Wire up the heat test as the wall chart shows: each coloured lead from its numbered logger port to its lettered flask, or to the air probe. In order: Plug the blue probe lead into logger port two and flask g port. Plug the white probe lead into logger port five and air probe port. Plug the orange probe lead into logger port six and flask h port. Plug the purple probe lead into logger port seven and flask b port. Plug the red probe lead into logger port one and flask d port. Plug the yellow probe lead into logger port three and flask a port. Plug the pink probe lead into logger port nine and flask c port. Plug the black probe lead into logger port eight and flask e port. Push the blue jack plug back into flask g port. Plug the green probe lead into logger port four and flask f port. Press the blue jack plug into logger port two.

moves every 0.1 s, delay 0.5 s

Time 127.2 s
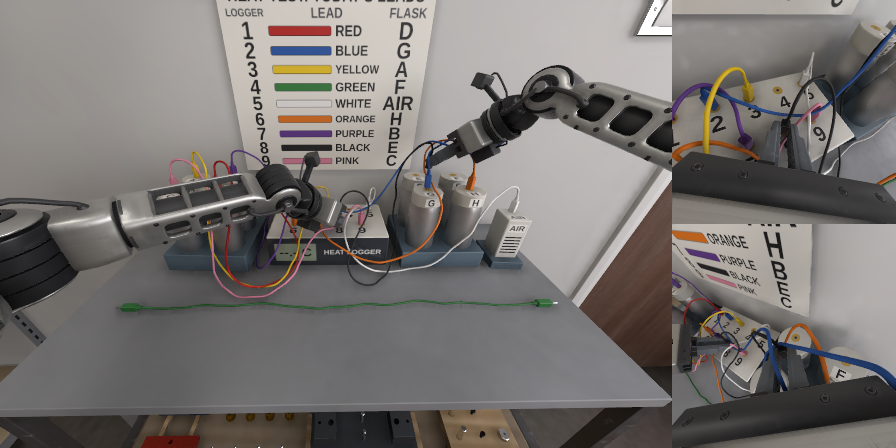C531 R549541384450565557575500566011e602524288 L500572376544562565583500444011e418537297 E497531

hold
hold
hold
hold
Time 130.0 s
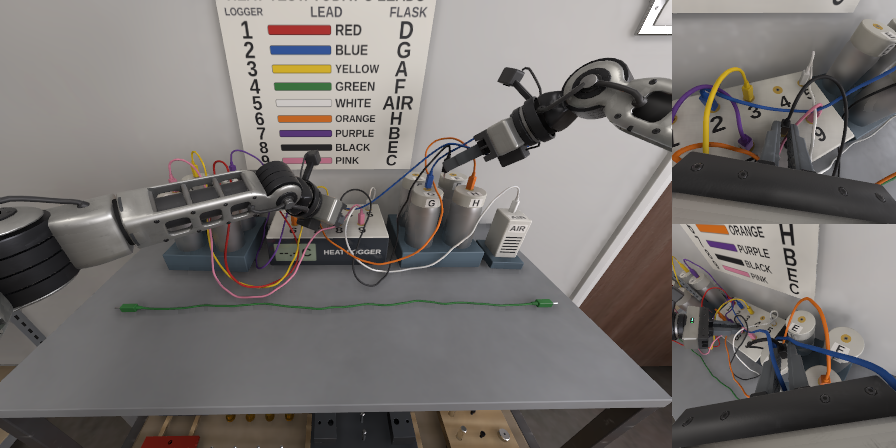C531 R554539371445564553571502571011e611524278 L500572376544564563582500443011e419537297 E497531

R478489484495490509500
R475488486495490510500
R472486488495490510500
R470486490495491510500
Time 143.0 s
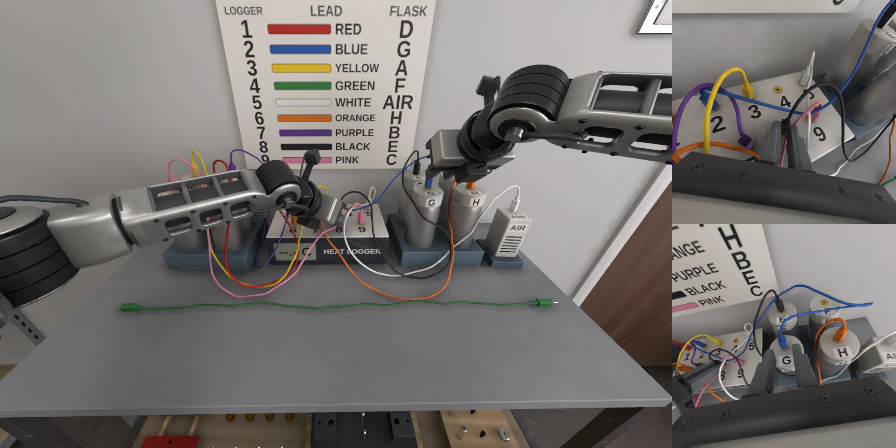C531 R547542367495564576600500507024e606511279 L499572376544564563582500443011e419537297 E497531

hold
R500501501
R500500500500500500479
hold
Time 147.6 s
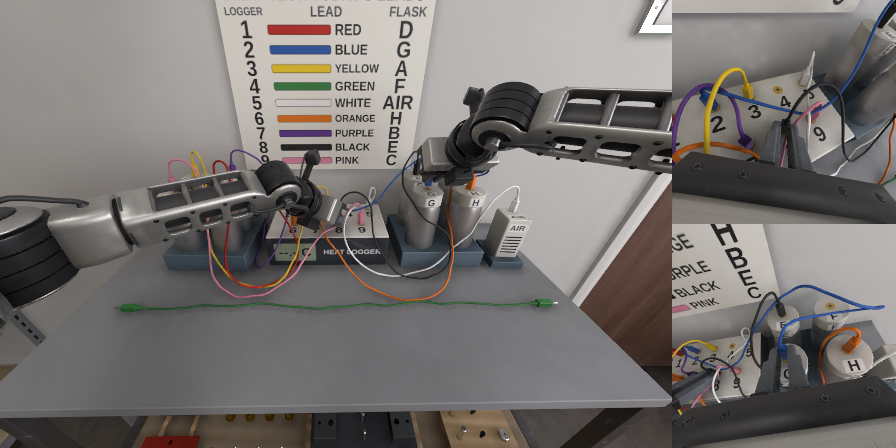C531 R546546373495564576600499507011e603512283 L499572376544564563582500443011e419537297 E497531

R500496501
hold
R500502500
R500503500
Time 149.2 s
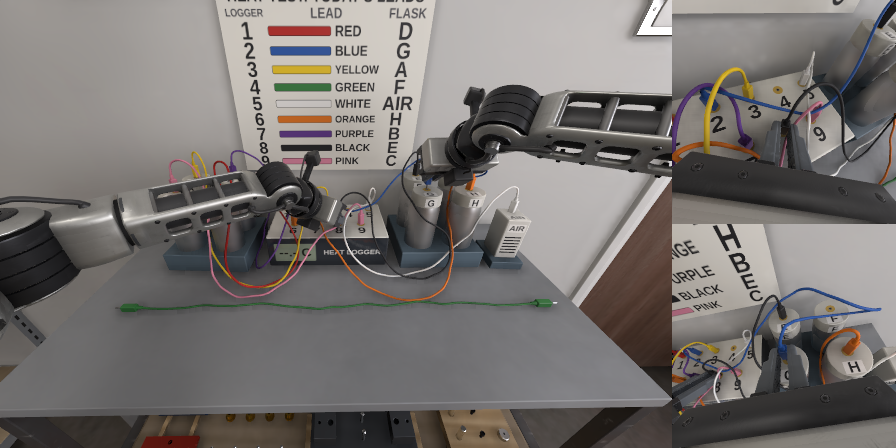C531 R546546373495562579600499507011e603513284 L499572377544564564583500444011e419537297 E497531

R500502500
hold
hold
R500498500
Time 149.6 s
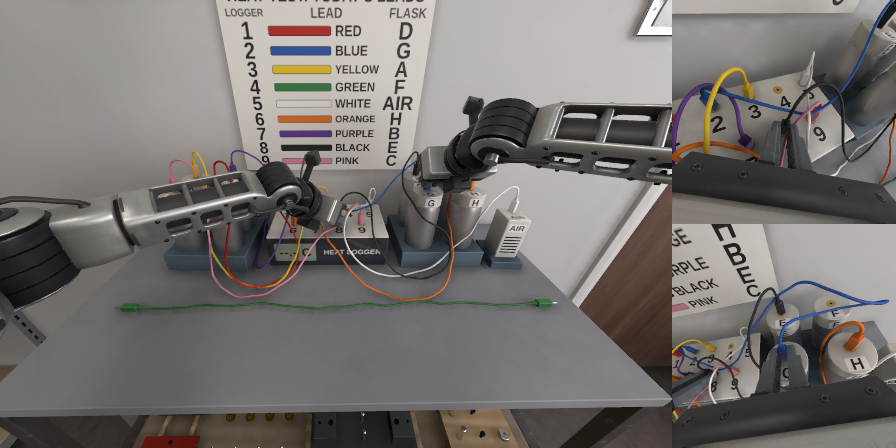C531 R546549373495562578600499507011e604513283 L499572376544564564583500443011e419537297 E497531

R500494500
R500490500
R500485500
R500481500
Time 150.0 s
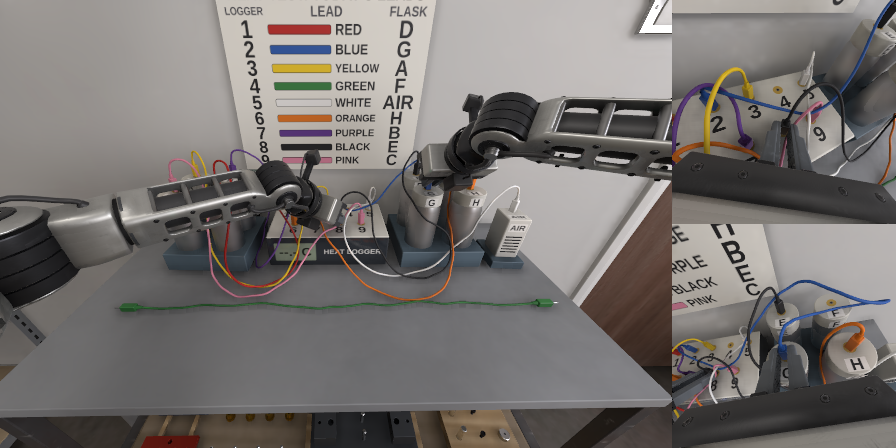C531 R546548373495564577600499507011e603513283 L499572376544564563582500443011e419537297 E497531

R501482500
R503493501
R505495503
R504498502
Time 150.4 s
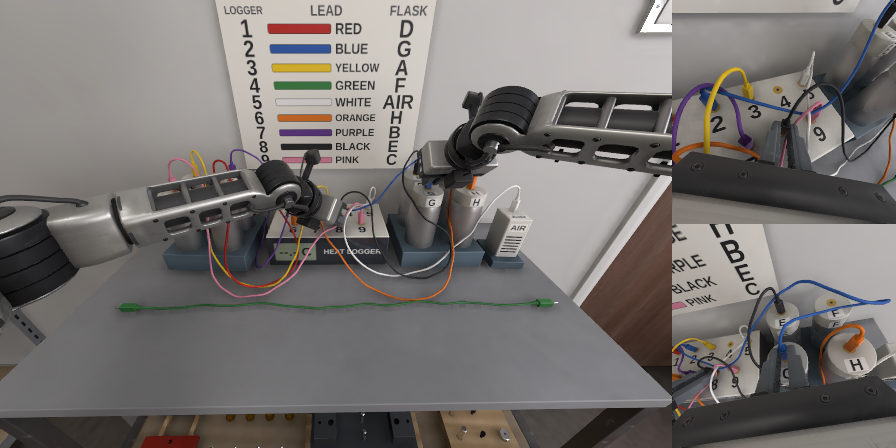C531 R546548373495565575600500507011e603512283 L499572376544564563582500443011e419537296 E497531

hold
hold
hold
hold
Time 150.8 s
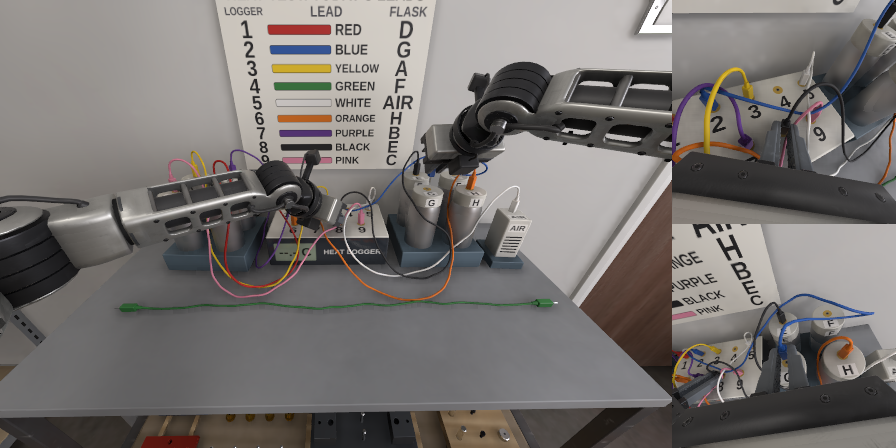C531 R547541373495564576600499507011e603511283 L499572376544564563582500443011e419537297 E497531

hold
hold
R499501501
R499502501
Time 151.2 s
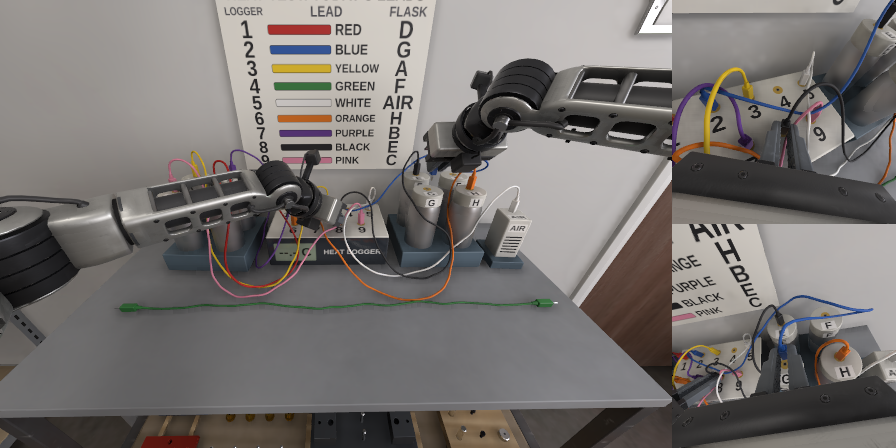C531 R548541374495564576600499507011e603510282 L499572376544564563582500443011e419537297 E497531

hold
R500500500
hold
R500500500
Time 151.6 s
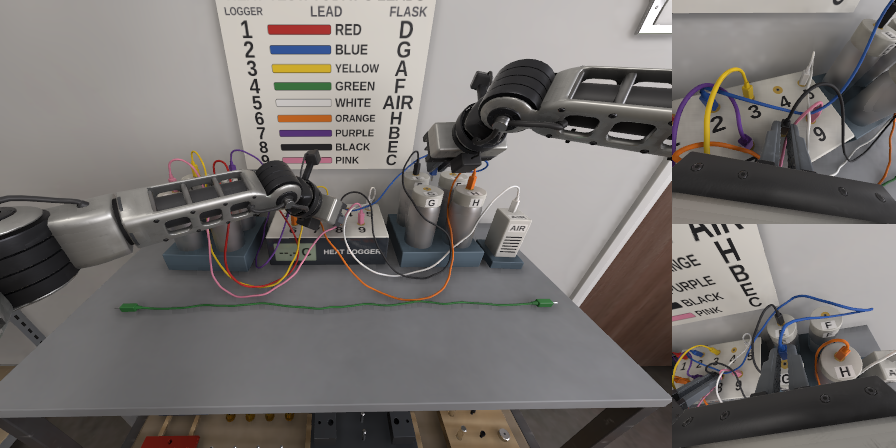C531 R548541374495564576600499507011e603511282 L499572376544564563582500443011e419537297 E497531

R497503498502501501500
R495506496504501501500
R496507497503500501500
R498507499
R499508500
R500510500
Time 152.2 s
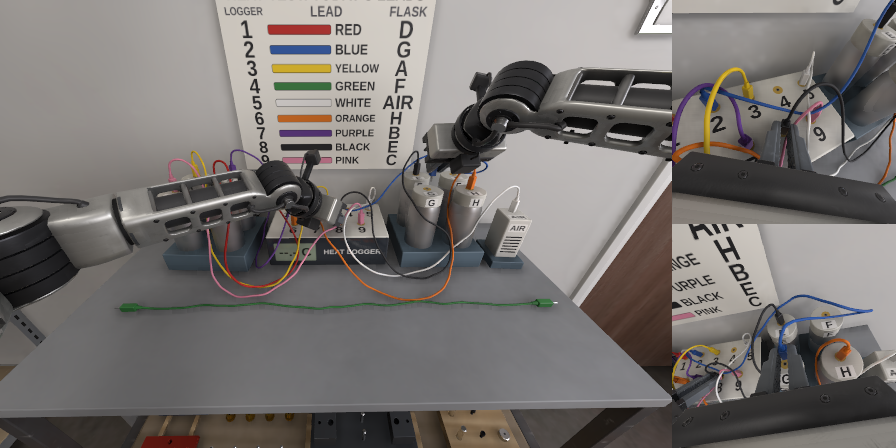C531 R548541374495564576600499507011e603511282 L499572376544564563582500443011e419537297 E497531

R500512500
R499515500
R499517500e500502501
R500519500
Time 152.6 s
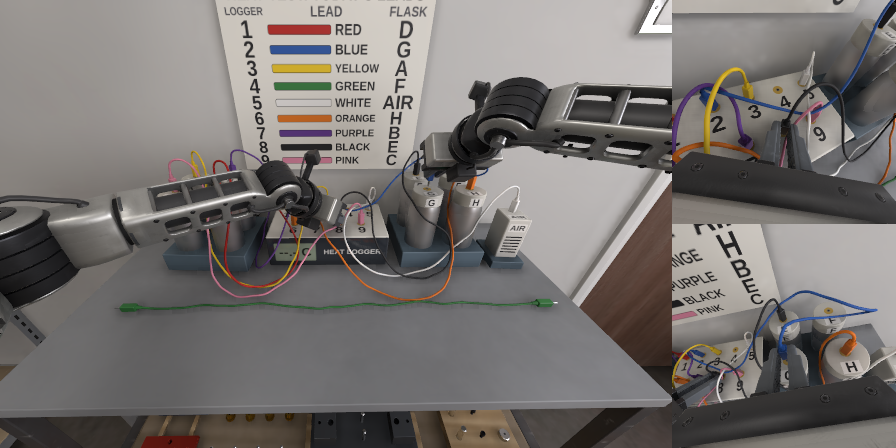C531 R546543373495561579600501506011e604512282 L499572376544564563582500443011e419537297 E497531

R500516500
R500514500
R499508500
R499502500
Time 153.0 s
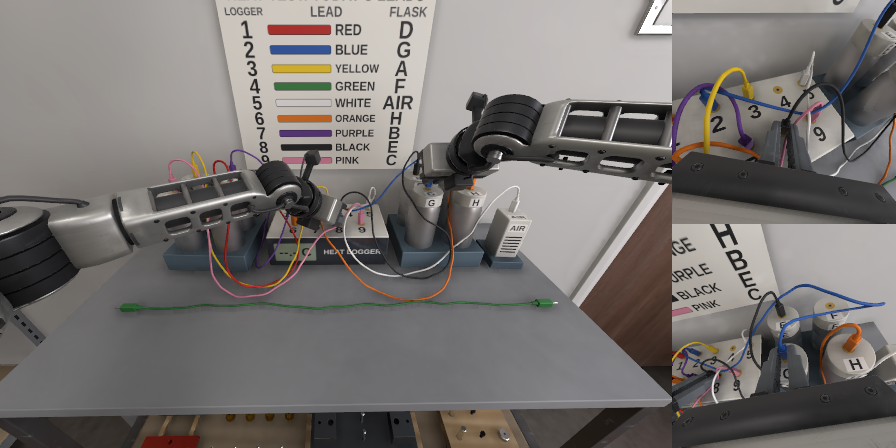C531 R546547373495560580600500506011e604514283 L499572376544564563582500443011e419537297 E497531

R499501500
hold
hold
L500500500500500500500
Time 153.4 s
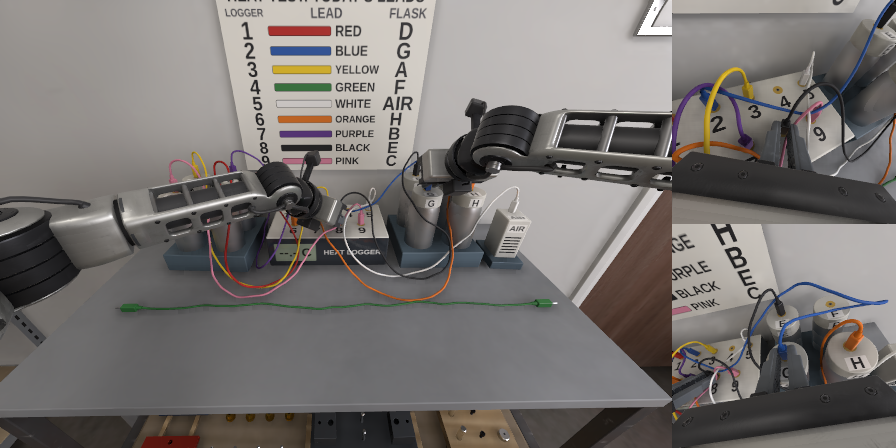C531 R546549373494559581600500506011e605514283 L499572376544564564582500443011e419537297 E497531

hold
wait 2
R499501500499500500514 L500500500500500500514
R499501500499500500511 L500500500500500500511
hold
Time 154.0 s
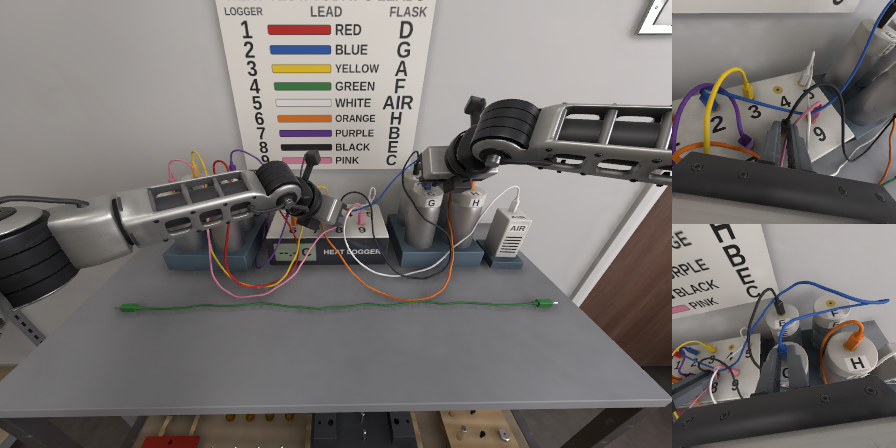C531 R546549373495561579600500506011e604514283 L499572376544564563582500443011e419537297 E497531

R500499500
R500498498 L500497499
R500495495 L498491496
R501492490499499499500 L495482492499500502500
R502488483497496497500 L491471488498502505500
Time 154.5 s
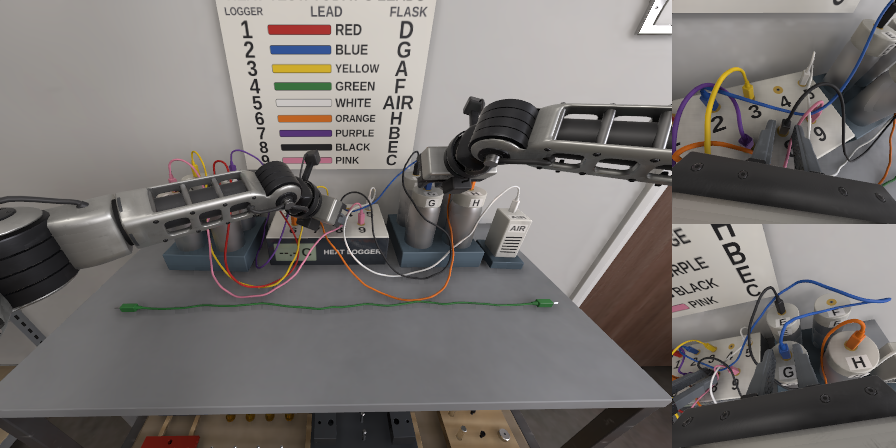C531 R546549373495562578600500506022e604514283 L499572376544564563582500443024e419537297 E497531

R502485478494494494500 L489462485496504507500
R502483476492492490500 L488457482494505510500
R503483475490490488500 L485457480493506512500
R506485474489489488500 L480461478493507513500
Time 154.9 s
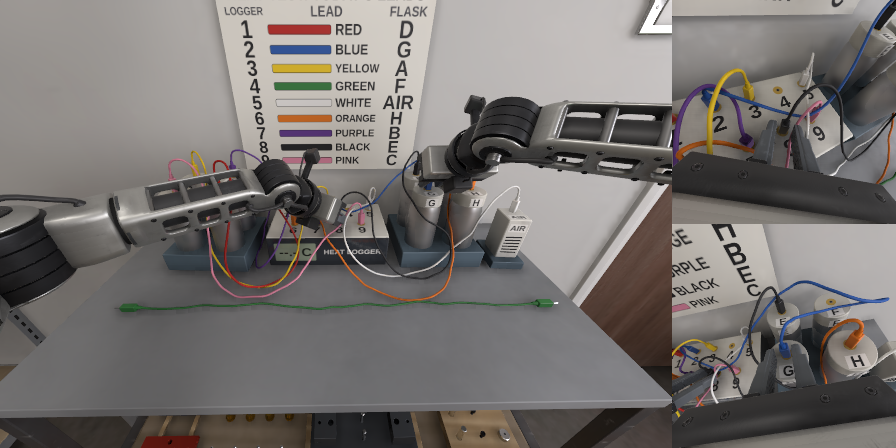C531 R546548372495562578600500506022e604513282 L499571375544564563582500443022e418536296 E497531

R510490475489489489500 L474467475493507513500
R515498478489490489500 L468475472493507513500
R519506481489490488496 L463483470493507513496
R522511484489489488500e506500492 L460490470493507514500
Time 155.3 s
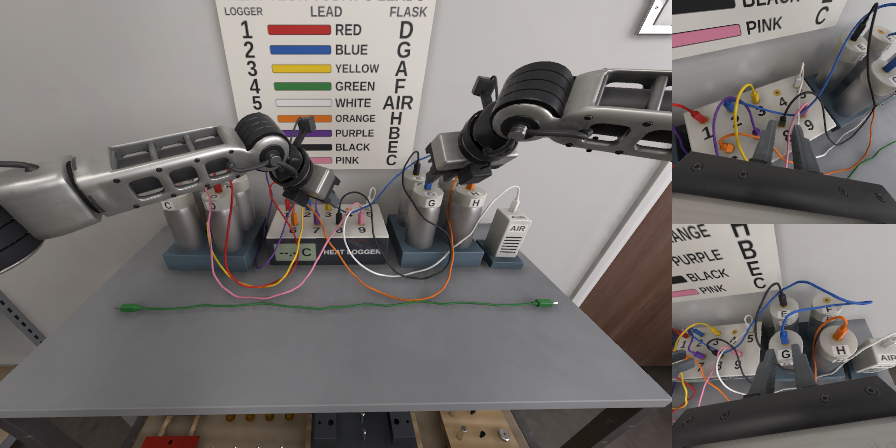C531 R547542363494568573599492515022e606510278 L495556369540571558579505439022e415526295 E497531

R523514485490489488500e506501492 L459494471492507514500
R523515487490490488500 L460497471492506513500
R523516488489490488500 L460499472492506513500
R524517490489490488500 L459500475493507513500
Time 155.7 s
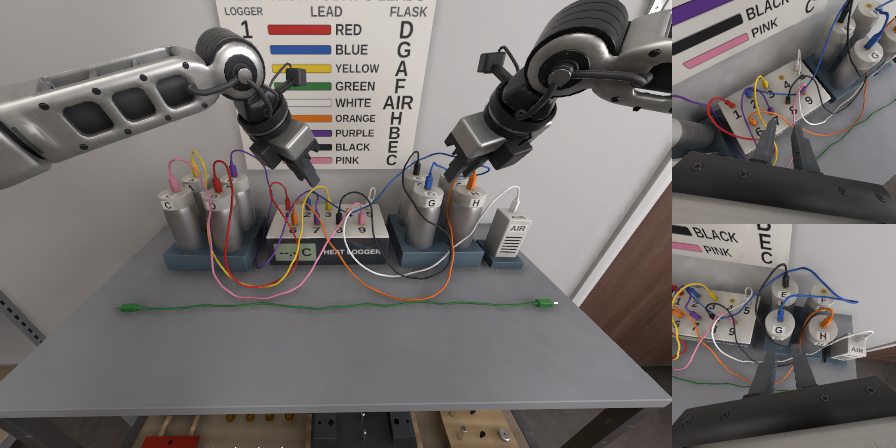C531 R551538353496580560592479533022e608507274 L484541358530583547571513431022e411515291 E497531

R524518491490489488500 L457502478493507514500
R523518491490489489500 L455504480492506514500e483496484
R523518491489490488500 L453506482492506513500
R522518492489490488500 L452506485493507513500
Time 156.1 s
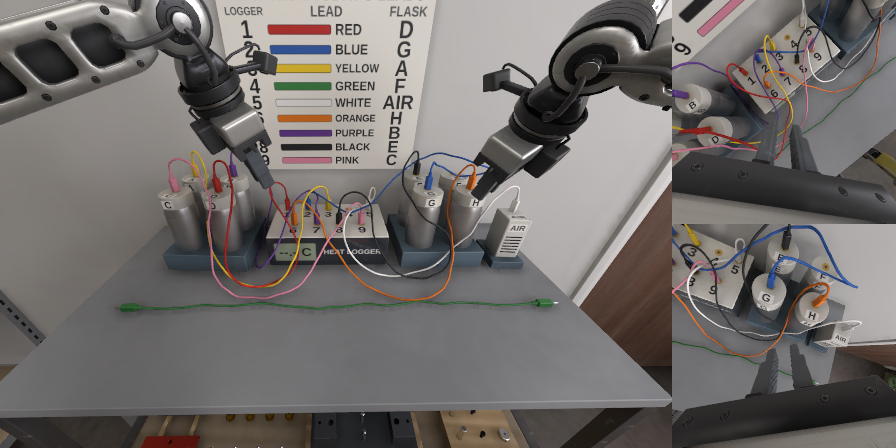C531 R561543346503588548581470551018e611508271 L467537345517592535560518422018e403511285 E497531

R520518493490490488500 L452508488493507513500e486493482
R520518492490490488500 L452510491493506514500e488488480
R521519492489489488500 L453513492493506513500e489493482
R520520493489489488500 L456520493493507513500e490499486
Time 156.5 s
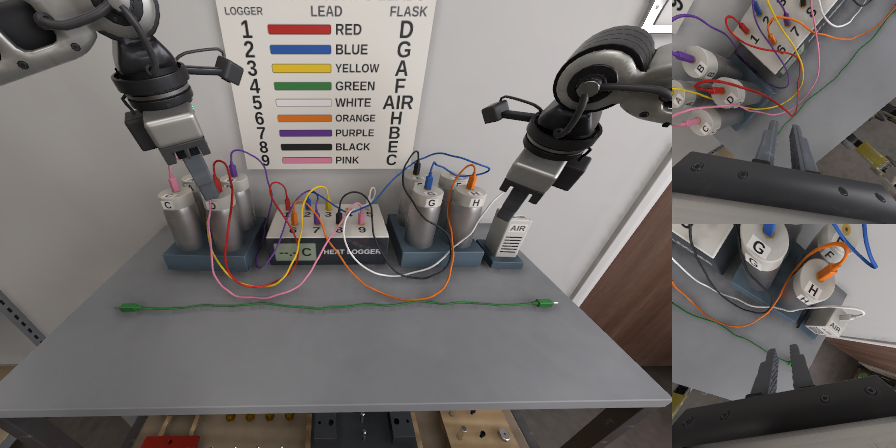C531 R571551342512593534566467568018e613510270 L448538335501597524548520415018e396510279 E497531

R519521494490490488500 L460526495493507513500e491504491
R518521494490490489500 L465531497493507513500
R517521495490489489500 L470537500493506513500
R517523496490489488500 L477542502493506514500
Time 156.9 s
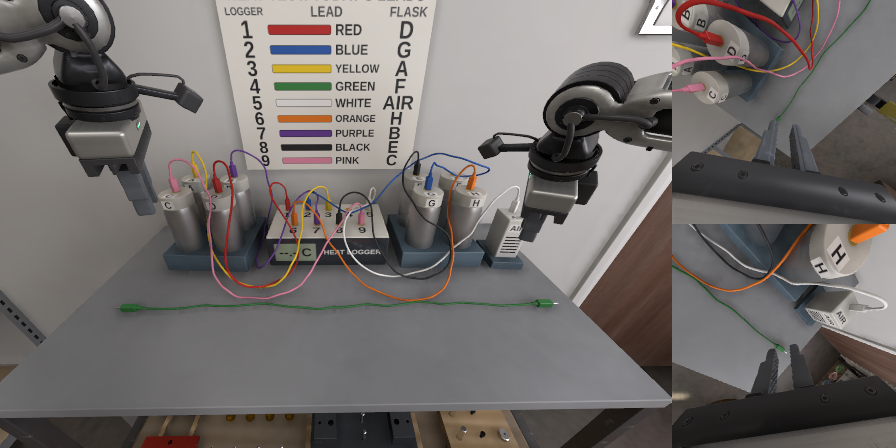C531 R580558338525594522548468582018e613511271 L428541330484598515536520409018e389508271 E497531

R516524496489490488500 L483545504493507514500
R514525497489490488500 L488547506494507513500
R512524498490489488500e492502511 L491545506494507512500
R508522498490490489500 L495539505494507512500
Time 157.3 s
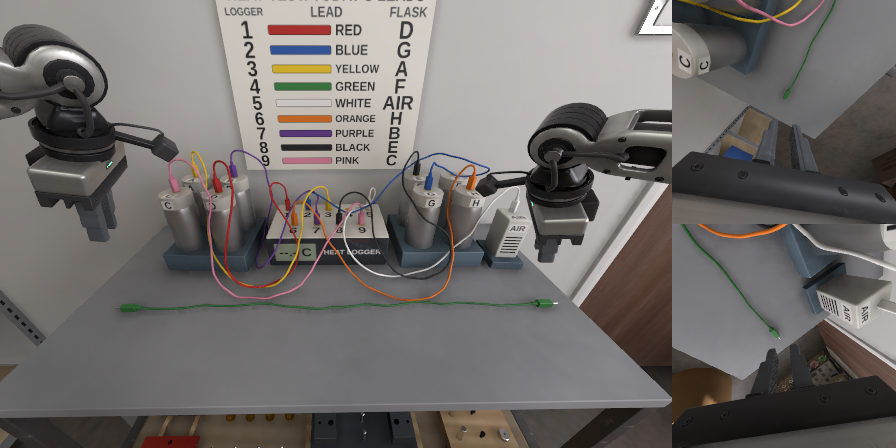C531 R588566336537592514531474591018e613513272 L412550327469595508524516404018e385509266 E497531

R504518500492491490500 L498531504494506511500
R502514501494494493500 L500523503496504508500e512506514
R501508500497497497500 L500514502e507501507
R501503500499499499500 L500506501500501501500e503501503
